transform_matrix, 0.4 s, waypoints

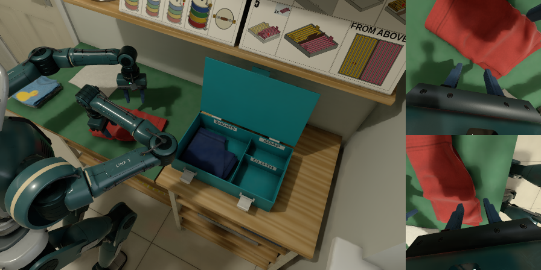R 354 -41 841, 12 2 -99, -92 -38 -12, 45. L 523 -12 842, -10 -1 -99, -63 77 6, 50. Base. Camera 49 -686 1679, 48 33 -82, 57 -82 1
right matrix: 0.381 -0.916 0.122 0.354 -0.924 -0.382 0.017 -0.041 0.031 -0.120 -0.992 0.841; gripper: 0.045
left matrix: -0.770 -0.630 -0.104 0.523 -0.632 0.775 -0.013 -0.012 0.088 0.056 -0.995 0.842; gripper: 0.050
base: 0.000 0.000 0.000

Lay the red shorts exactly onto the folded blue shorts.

right matrix: 0.382 -0.916 0.123 0.359 -0.924 -0.382 0.018 -0.045 0.031 -0.120 -0.992 0.814
left matrix: -0.973 -0.196 -0.118 0.514 -0.196 0.981 -0.016 -0.017 0.119 0.008 -0.993 0.815
